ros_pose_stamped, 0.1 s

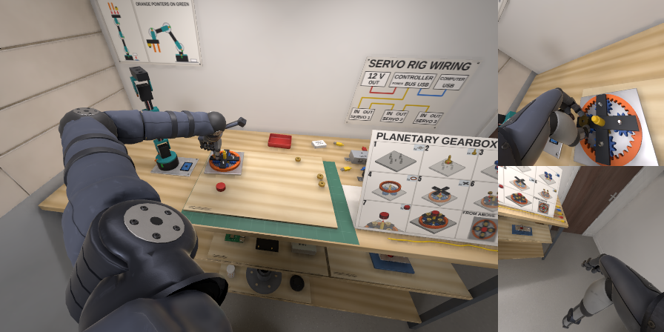R 388 -434 268, 0 0 -100, 100 0 0, 96, tips 15 -12 123, 21 106 124, 4 106 125, -13 107 122, -28 104 102. L 403 673 56, 0 0 -100, -23 -97 0, 8, tips 15 -30 124, 16 -63 125, 6 -43 73, -10 -41 64, -21 -39 59. Base. Head 52 40. Camera 103 67 547, 47 60 -64, 79 -62 0
right_pose: {position: {x: 0.3882, y: -0.4338, z: 0.2682}, orientation: {x: -0.707, y: -0.707, z: 0.000, w: 0.000}}
right_gripper: {position: 0.0960}
right_thumb: {thumb_x: 0.0149, thumb_y: -0.0120, thumb_z: 0.1231}
right_index: {index_x: 0.0211, index_y: 0.1056, index_z: 0.1242}
right_middle: {middle_x: 0.0039, middle_y: 0.1062, middle_z: 0.1253}
right_ring: {ring_x: -0.0125, ring_y: 0.1067, ring_z: 0.1216}
right_little: {little_x: -0.0282, little_y: 0.1044, little_z: 0.1022}
left_pose: {position: {x: 0.4033, y: 0.6727, z: 0.0555}, orientation: {x: 0.994, y: -0.113, z: 0.002, w: 0.001}}
left_gripper: {position: 0.0084}
left_thumb: {thumb_x: 0.0151, thumb_y: -0.0297, thumb_z: 0.1239}
left_index: {index_x: 0.0156, index_y: -0.0628, index_z: 0.1251}
left_middle: {middle_x: 0.0061, middle_y: -0.0434, middle_z: 0.0730}
left_ring: {ring_x: -0.0099, ring_y: -0.0406, ring_z: 0.0644}
left_little: {little_x: -0.0212, little_y: -0.0394, little_z: 0.0585}
base: {forward: 0.0000, left: 0.0000, turn_left: 0.000}
head: {pan: 0.905, tilt: 0.696}

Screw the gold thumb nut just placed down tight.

right_pose: {position: {x: 0.3880, y: -0.4340, z: 0.2681}, orientation: {x: -0.707, y: -0.707, z: 0.000, w: 0.000}}
left_pose: {position: {x: 0.4028, y: 0.6720, z: 0.0553}, orientation: {x: 0.986, y: -0.169, z: 0.002, w: 0.001}}
left_gripper: {position: 0.0000}
left_thumb: {thumb_x: 0.0170, thumb_y: -0.0498, thumb_z: 0.1172}
left_index: {index_x: 0.0183, index_y: -0.0425, index_z: 0.1174}
left_middle: {middle_x: 0.0061, middle_y: -0.0434, middle_z: 0.0700}
left_ring: {ring_x: -0.0099, ring_y: -0.0406, ring_z: 0.0614}
left_little: {little_x: -0.0202, little_y: -0.0394, little_z: 0.0555}
